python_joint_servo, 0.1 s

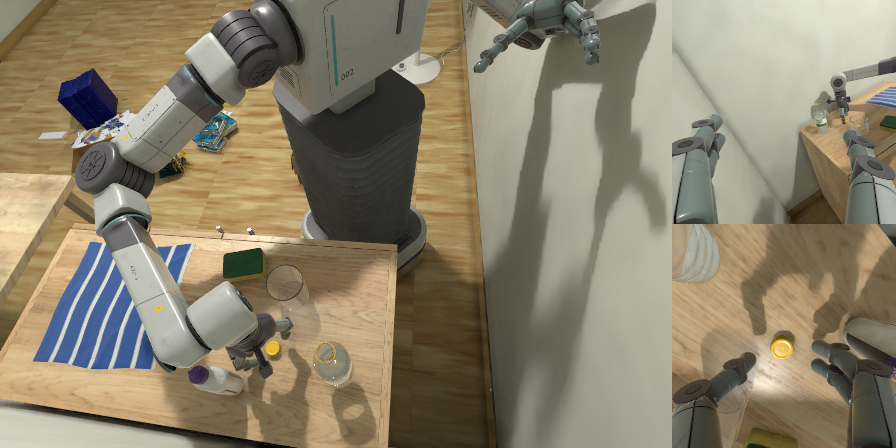R joints -17 71 22 98 -108 91 -86, 403 -547 43, 0 0 -100, -7 -100 0, 60, tips 0 -39 145, 12 38 147, -12 38 147. L joints 33 41 -12 134 -98 53 -122, 427 37 407, 45 -89 -12, -84 -37 -39, 126, tips 0 75 145, 12 -74 147, -12 -74 147. Torso joints 281. Camera 654 -461 769, -46 23 -86, 60 79 -11
right.servo_j([-0.297, 1.237, 0.383, 1.707, -1.882, 1.590, -1.495])
right.gripper.move(0.060)
right.move_thumb(0.000, -0.039, 0.145)
right.move_index(0.012, 0.038, 0.147)
right.move_middle(-0.012, 0.038, 0.147)
left.servo_j([0.581, 0.711, -0.209, 2.335, -1.713, 0.918, -2.128])
left.gripper.move(0.126)
left.move_thumb(0.000, 0.075, 0.145)
left.move_index(0.012, -0.074, 0.147)
left.move_middle(-0.012, -0.074, 0.147)
torso.move(0.281)

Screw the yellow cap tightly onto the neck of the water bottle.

right.servo_j([-0.296, 1.233, 0.369, 1.703, -1.888, 1.572, -1.496])
right.move_thumb(0.000, -0.039, 0.146)
right.move_index(0.012, 0.038, 0.146)
right.move_middle(-0.012, 0.038, 0.146)
left.servo_j([0.580, 0.711, -0.209, 2.334, -1.712, 0.917, -2.130])
